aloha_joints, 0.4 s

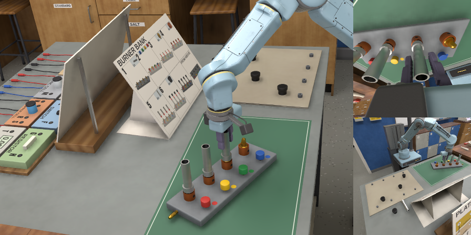R joints -8 43 36 90 -47 66 54, 543 279 111, 0 0 -100, -33 -94 0, 31. Torso joints 518. Base. Camera 261 1320 860, 31 -80 -52, -95 -30 -11
[-0.136, 0.748, 0.623, 1.577, -0.813, 1.151, 0.935, 0.43, 0.518, 0.000, 0.000, 0.000]

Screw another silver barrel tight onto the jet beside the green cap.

[-0.097, 0.763, 0.698, 1.593, -0.879, 1.170, 0.679, 0.43, 0.519, 0.000, 0.000, 0.000]
